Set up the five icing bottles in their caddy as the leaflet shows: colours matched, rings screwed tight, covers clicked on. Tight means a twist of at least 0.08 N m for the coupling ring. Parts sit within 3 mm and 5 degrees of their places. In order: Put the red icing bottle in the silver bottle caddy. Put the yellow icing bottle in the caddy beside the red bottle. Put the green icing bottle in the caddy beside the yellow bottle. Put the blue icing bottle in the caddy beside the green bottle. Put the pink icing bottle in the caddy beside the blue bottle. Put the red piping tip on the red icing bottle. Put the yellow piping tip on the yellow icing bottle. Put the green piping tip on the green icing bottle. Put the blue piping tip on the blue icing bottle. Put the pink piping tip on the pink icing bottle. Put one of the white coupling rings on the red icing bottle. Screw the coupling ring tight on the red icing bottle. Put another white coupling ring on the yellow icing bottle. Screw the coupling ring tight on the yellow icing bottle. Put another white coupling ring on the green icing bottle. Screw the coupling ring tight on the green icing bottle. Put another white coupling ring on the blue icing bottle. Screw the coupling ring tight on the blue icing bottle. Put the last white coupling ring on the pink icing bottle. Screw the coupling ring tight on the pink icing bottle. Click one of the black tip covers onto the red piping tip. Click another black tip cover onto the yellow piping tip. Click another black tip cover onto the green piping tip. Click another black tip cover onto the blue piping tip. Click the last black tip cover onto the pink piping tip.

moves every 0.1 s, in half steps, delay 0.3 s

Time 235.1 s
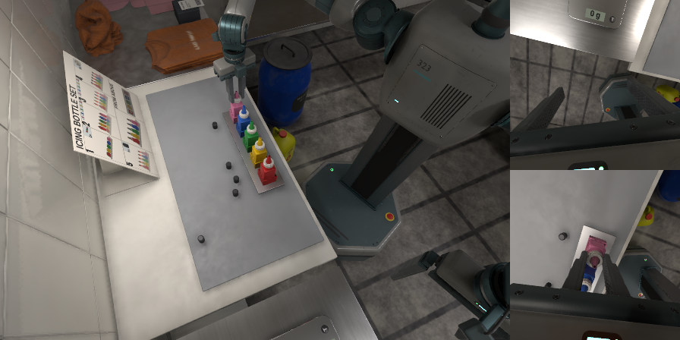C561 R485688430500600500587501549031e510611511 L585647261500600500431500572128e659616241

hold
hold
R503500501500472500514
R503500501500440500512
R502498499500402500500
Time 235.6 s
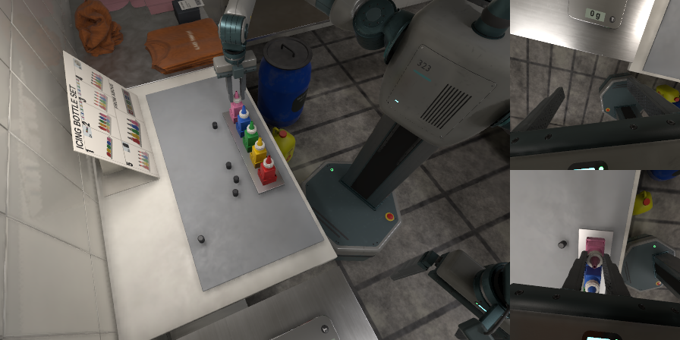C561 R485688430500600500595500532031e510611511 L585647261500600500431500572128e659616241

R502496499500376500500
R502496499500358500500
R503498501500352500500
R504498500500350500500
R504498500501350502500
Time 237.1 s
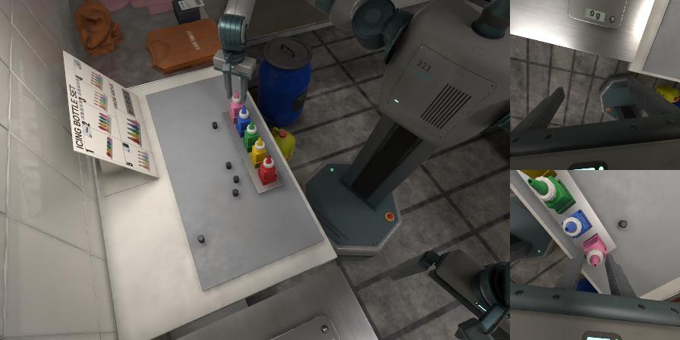C561 R485688430500600500403500525043e510611511 L585647261500600500431500572128e659616241

R503498501500348500500
R503498501500350500500
R502498499500350500500
R502496499500350500500
R502496499500348500500
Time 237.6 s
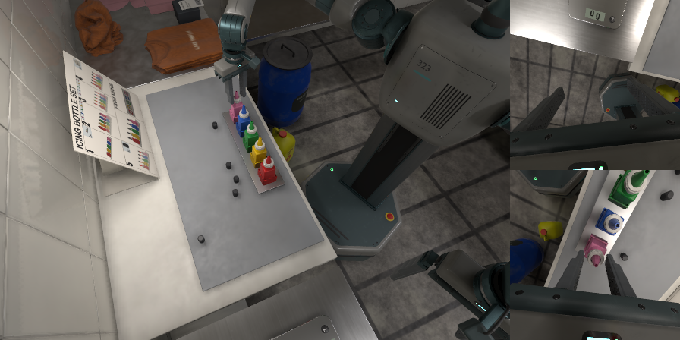C561 R485688430500600500431500428043e510611511 L585647261500600500431500572128e659616241

R503498501500348500500
R503498501500354500500
R503498501500384500500
R503498501500422500500
R503498501500460500500
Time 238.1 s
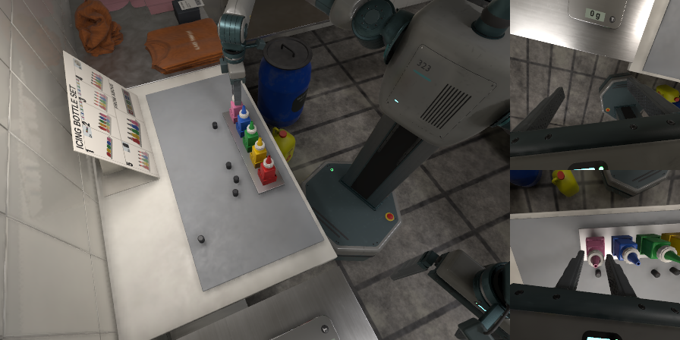C561 R485688430500600500530500405043e510610511 L585647261500600500431500572128e659616241

hold
hold
hold
hold
R502498499501510502483
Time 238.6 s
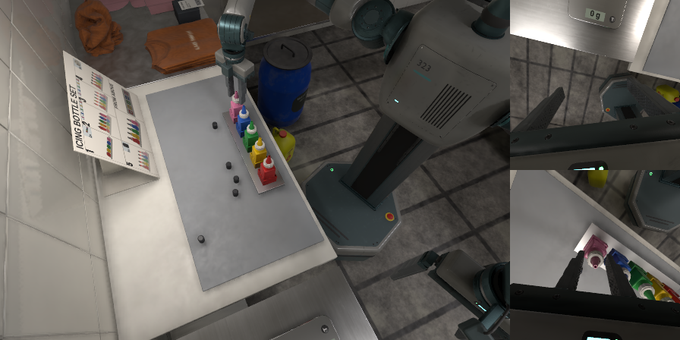C561 R485688430501600500576500435043e510610511 L585647261500600500431500572128e659616241

R502498499501524502500
R504498498500550500500
R503498501498578501500
R503498501498608501500
R503498501500630500500
R503498501500644500500
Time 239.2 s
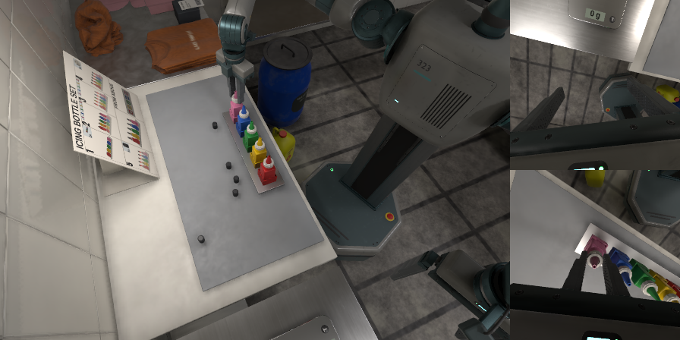C561 R485688430500600500568500427031e510610511 L585647261500600500431500572128e659616241

R503498501500650500500
R501498502500652500500
R501498502500650500500
R501498502500650500500
R503498501500650500500
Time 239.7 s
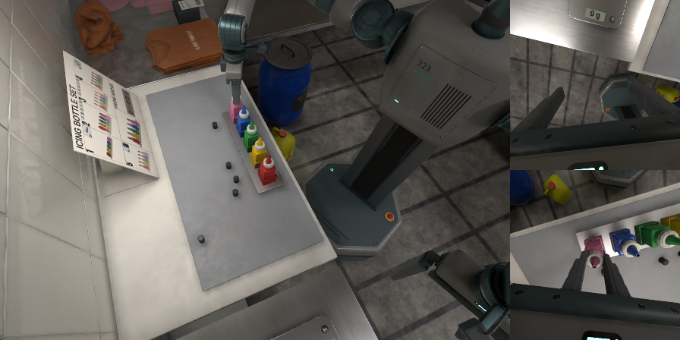C561 R485688430500600500487500401031e510610511 L585647261500600500431500572128e659616241

R503498501500652500500
R504498503502652499500
R504498503502652499500
R503498501502650499500
R503498501502650499500
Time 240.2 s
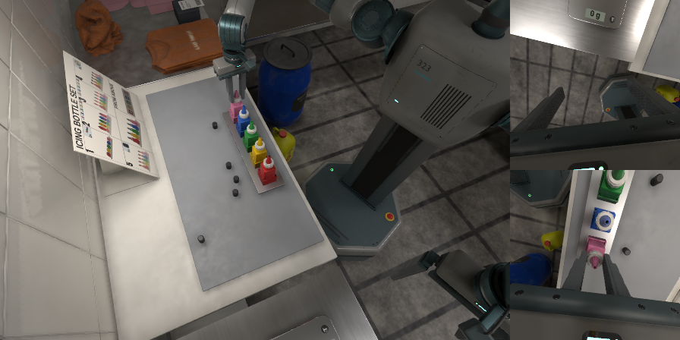C561 R485688430500600499407500463031e510609511 L585647261500600500431500572128e659616241

R503498501500650500500
R503498501501652502500
R503498501501652502500e496510495
R503498501502652499500
R501498502500652500500
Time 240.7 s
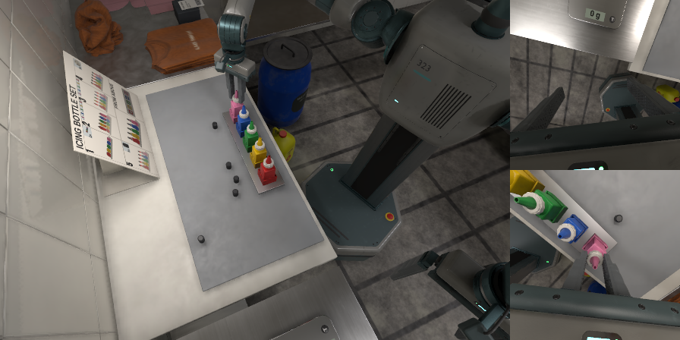C561 R485688430501600499422501563031e510609511 L585647261500600500431500572128e659616241

R501498502500650500500
R503498501500650500500
R503498501502650499500
R503498501502646499500
R503498501502636499500
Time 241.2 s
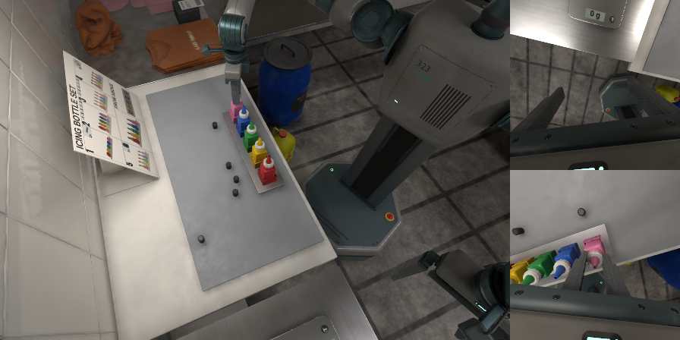C561 R485688430500600499518501598031e510609511 L585647261500600500431500572128e659616241

R503498501500596500500
R503498501500554500500
hold
hold
hold
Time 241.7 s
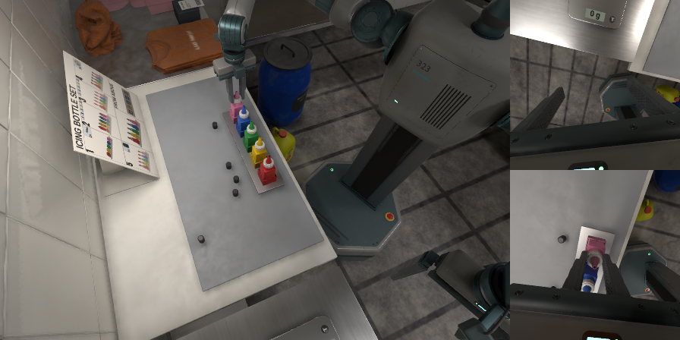C561 R485688430500600500591500541031e510609511 L585647261500600500431500572128e659616241

hold
R503498501501472502515
R503498501501442502512
R503498501501402502500
R503498501500376500500
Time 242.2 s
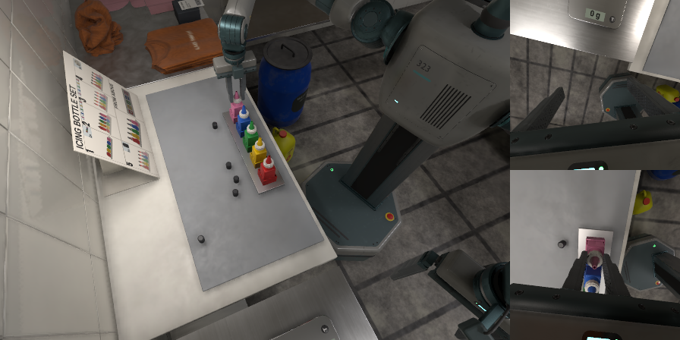C561 R485688430500600499595500533031e510609511 L585647261500600500431500572128e659616241

R503498501500360500500
R503498501500352500500e496510497
R503496501500350500500
R503496501501348502500
R503498501501350502500
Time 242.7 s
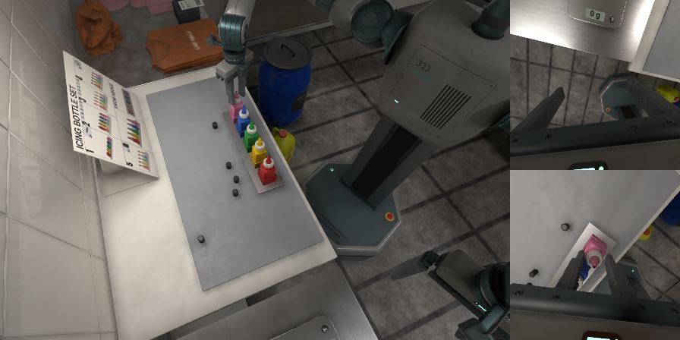C561 R485689430500600500556500583043e510609511 L585647261500600500431500572128e659616241

R503498501500350500500
R503498501500350500500
R502498499500348500500
R502498499500348500500
R502498499500348500500
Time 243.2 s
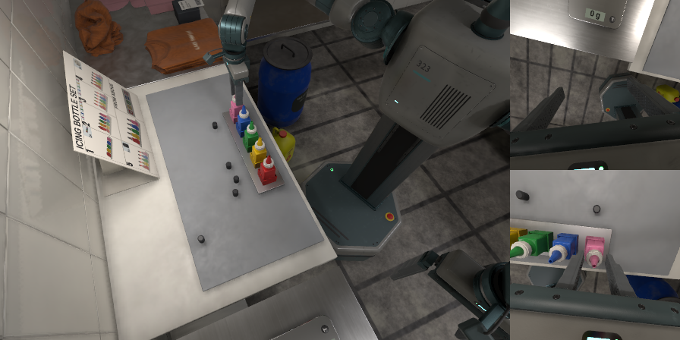C561 R485688430500600500455500590043e510610511 L585647261500600500431500572128e659616241

R503498501500350500500
R503498501500350500500
R503498501500350500500
R503498501500348500500
R503498501500348500500
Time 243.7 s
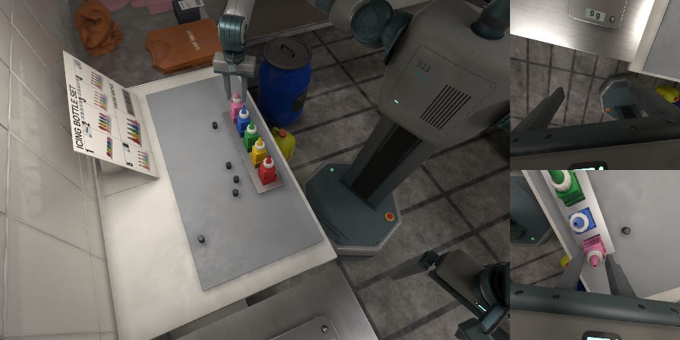C561 R485688430500600500400500504043e510610510 L585647261500600500431500572128e659616241

R503498501500348500500e496512502
R503498501500350500500
R502496499500348500500
R502498499500348500500
R502498499500348500500
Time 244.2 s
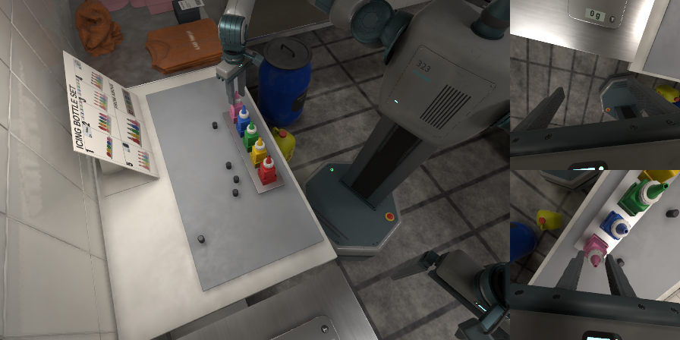C561 R485689430500600500448500415043e510609511 L585647261500600500431500572128e659616241

R504498500500354500500
R504498500498384501500
R503498501498422501500
R503498501500460500500
hold
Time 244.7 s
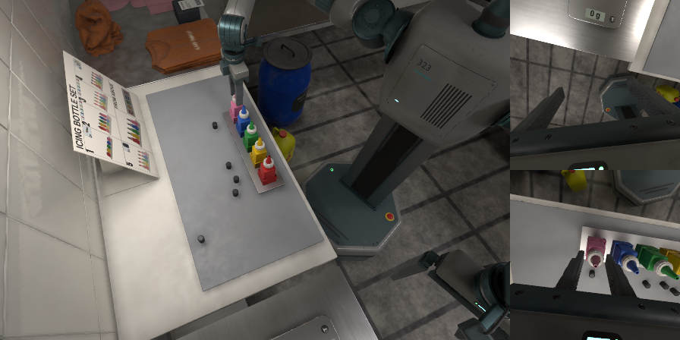C561 R485688430500600500549500413043e510610511 L585647261500600500431500572128e659616241

hold
hold
hold
R503498501501510502483
R503498501501524502500
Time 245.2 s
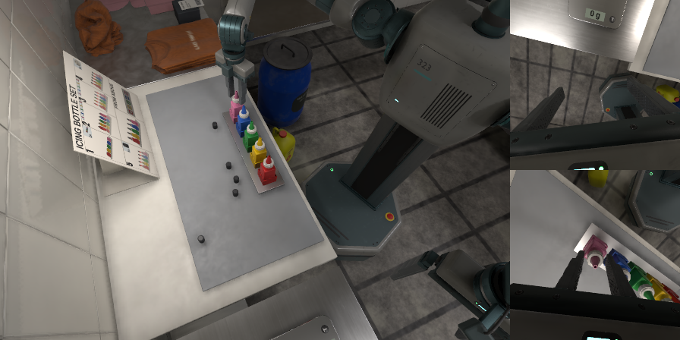C561 R485688430501600500576499435043e510610511 L585647261500600500431500572128e659616241

R502498499500550500500
R502498499500578500500
R503498501500608500500
R503498501500630500500
R503498501500644500500
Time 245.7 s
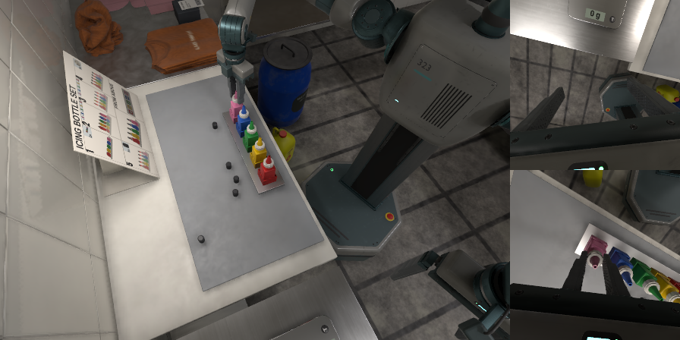C561 R485689430500600500564500423031e510610511 L585647261500600500431500572128e659616241

R501498502500650500500
R501498502500652500500
R501498502501652502500
R501498502501650502500
R503498501501650502500
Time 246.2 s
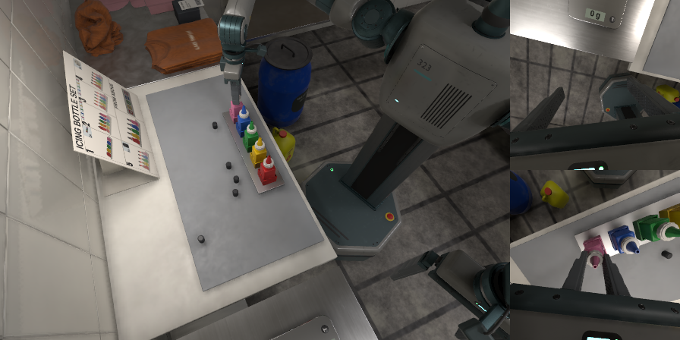C561 R485689430501600499477500403031e510610511 L585647261500600500431500572128e659616241

R503498501500650500500
R503498501500652500500
R503498501500652500500
R503498501500652500500
R503498501500650500500
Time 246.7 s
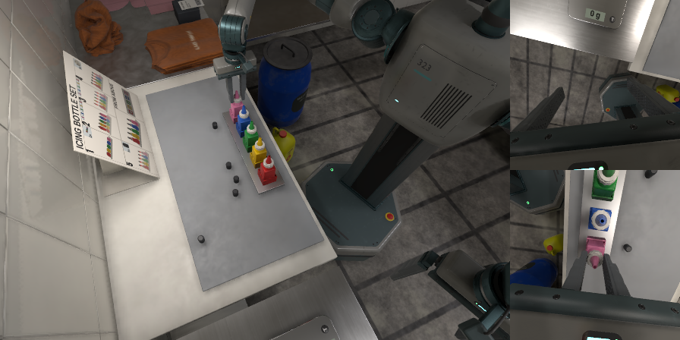C561 R485689430500600500404500473031e510609511 L585647261500600500431500572128e659616241

R501498502500650500500
R501498502502650499500e495516498
R501498502502652499500
R503498501502652499500
R503498501503652501500
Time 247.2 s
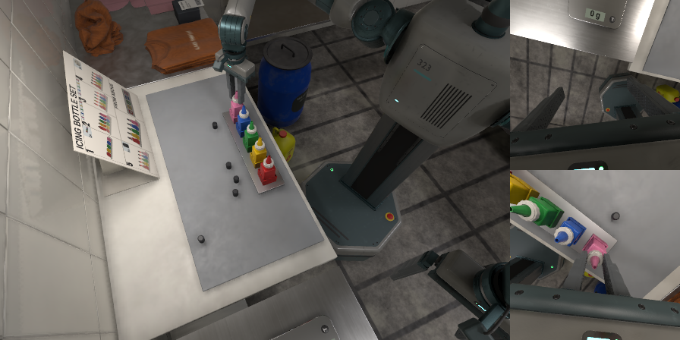C561 R485689430500600499430501571031e510609511 L585647261500600500431500572128e659616241

R503498501501650502500
R503498501500650500500
R503498501500650500500
R503498501502646499500
R503498501502636499500
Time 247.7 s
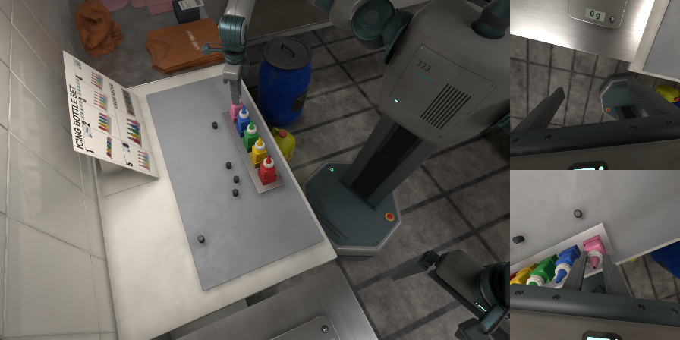C561 R485689430500600500528500596031e510610511 L585647261500600500431500572128e659616241

R503498501502596499500
R503498501500554500500
hold
hold
hold
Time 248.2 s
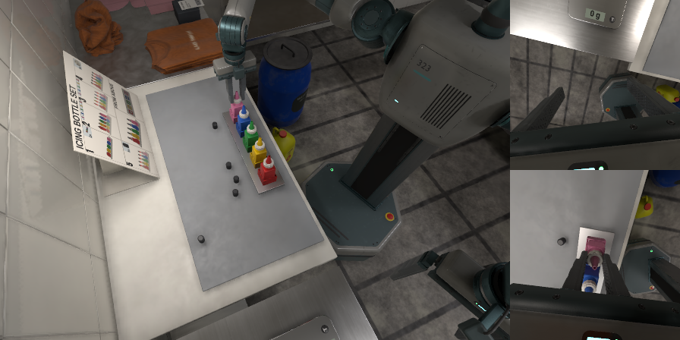C561 R485689430500600500593500537031e510610511 L585647261500600500431500572128e659616241

hold
R503498501500472500514
R503498501500442500512
R503498501500404500500
R503496501501376502500
R503496501501358502500
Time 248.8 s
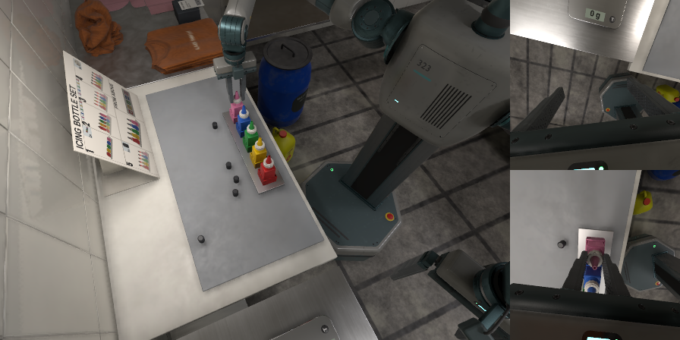C561 R485689430500600499594500535036e510610511 L585647261500600500431500572128e659616241

R503498501501352502500
R503498501500350500500
R503498501500350500500
R502498499500350500500
R502498499500348500500
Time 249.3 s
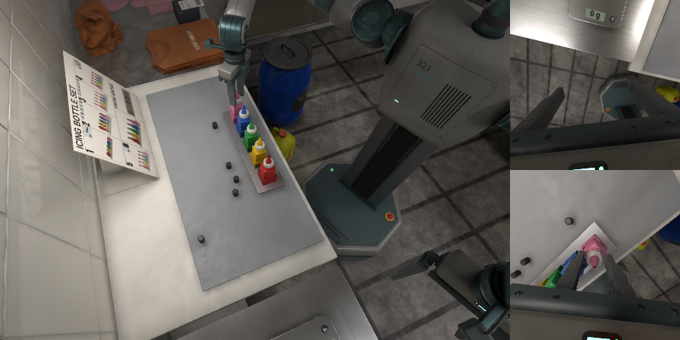C561 R485689430500600500538500593043e510610511 L585647261500600500431500572128e659616241

R502498499500348500500
R503498501500348500500
R503498501498350501500
R503498501498350501500e500506500
R503498501498350501500
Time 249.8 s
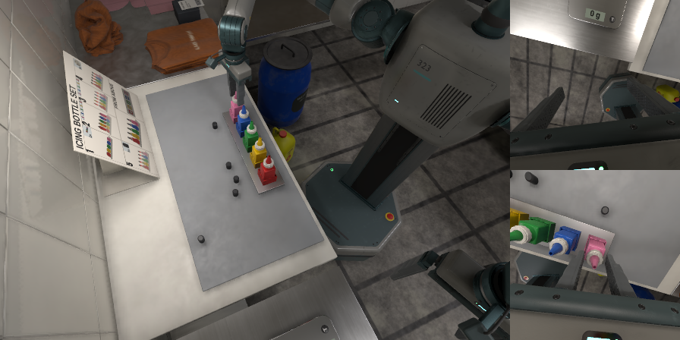C561 R485689430500600500437500578043e510610510 L585647261500600500431500572128e659616241

R503498501500348500500
R503496501501348502500
R502498499501348502500
R503498501500352500500
R503498501500358500500
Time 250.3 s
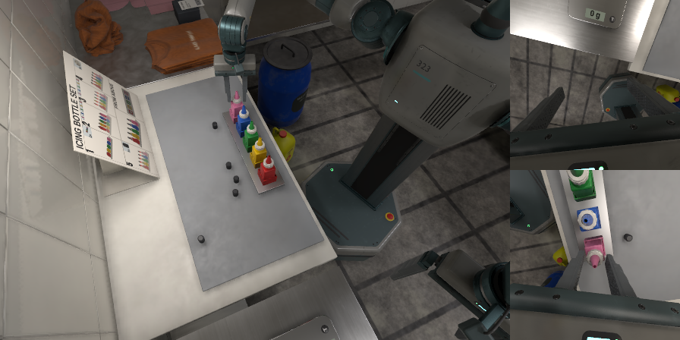C561 R485689430500600500401500483043e510610511 L585647261500600500431500572128e659616241

R503498501500376500500
R503498501500416500500
R503498501500456500500
hold
hold
